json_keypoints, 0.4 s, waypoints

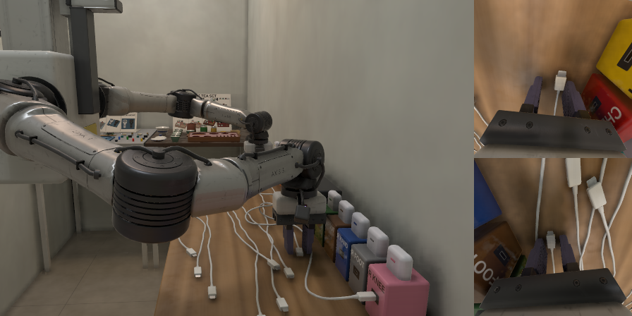R 567 -259 14, 1 -5 -100, -100 0 -1, 25. L 566 342 17, 0 5 -100, 100 1 0, 37. Base. Camera 392 -934 333, 8 98 -21, 100 -8 1
{"right": {"points": [566.5, -252.4, 133.7, 589.7, -258.6, 14.0, 544.6, -258.7, 13.7]}, "left": {"points": [565.6, 335.6, 136.9, 594.1, 342.1, 17.1, 537.3, 341.6, 17.0]}, "base": [0.0, 0.0, 0.000]}

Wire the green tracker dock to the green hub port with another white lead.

{"right": {"points": [566.8, -252.7, 131.9, 589.8, -258.5, 12.1, 544.4, -258.6, 12.0]}, "left": {"points": [565.6, 335.7, 136.5, 587.4, 342.2, 16.7, 543.9, 341.8, 16.6]}, "base": [0.0, 0.1, 0.000]}
